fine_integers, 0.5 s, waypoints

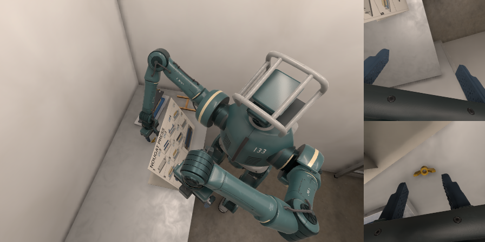R 254 -464 60, 0 1 -100, 99 17 0, 56. L 415 -28 455, 0 0 -100, 0 100 0, 110. Base. Camera 549 47 1073, -41 -37 -83, -67 74 0
25384,-46414,6040,-20224,-24001,-64,5575,41530,-2780,45490,-3,31415,-1,11000,0,0,0

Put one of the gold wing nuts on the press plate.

25536,-46177,2242,-20257,-24041,48,5175,41529,-2781,45490,-3,31415,-1,11000,-7,17,0
